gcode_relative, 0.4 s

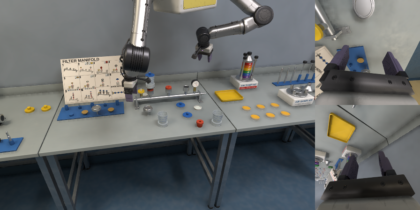R -10 -209 280, 9 -41 -91, 98 21 0, 53. L 139 283 144, 1 0 -100, -58 82 0, 86. Base. Camera -734 921 732, 61 -59 -52, -70 -71 -1

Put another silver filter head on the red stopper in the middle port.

T2 G91 G1 X60.1 Y57.7 Z-8.3
